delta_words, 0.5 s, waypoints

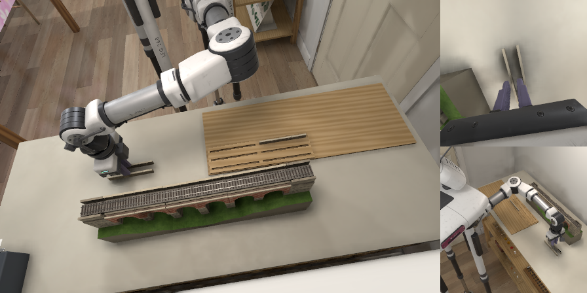R -351 622 285, 0 100 -1, -14 1 99, 15. Base. Camera 670, -10 87 48, 99 12 0

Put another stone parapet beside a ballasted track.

R left 2 down 1 away 1 tipaway 0 B500500500
